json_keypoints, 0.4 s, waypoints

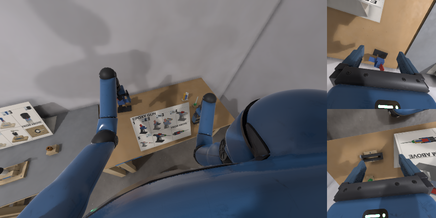R 399 -450 162, 0 1 -100, 2 100 1, 94. L 636 44 317, 0 0 -100, 0 100 0, 94. Base. Camera 96 -28 925, 52 -22 -82, -39 -92 0
{"right": {"points": [399.0, -451.3, 281.5, 397.4, -507.3, 161.1, 400.0, -393.3, 162.0]}, "left": {"points": [636.5, 44.2, 436.6, 636.5, 101.3, 316.7, 636.4, -12.7, 316.5]}, "base": [0.0, 0.0, 0.000]}

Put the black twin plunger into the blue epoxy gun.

{"right": {"points": [405.9, -472.4, 272.9, 385.8, -518.3, 149.9, 412.4, -407.7, 157.1]}, "left": {"points": [636.6, 44.1, 436.8, 636.7, 101.1, 316.8, 636.5, -12.9, 316.7]}}
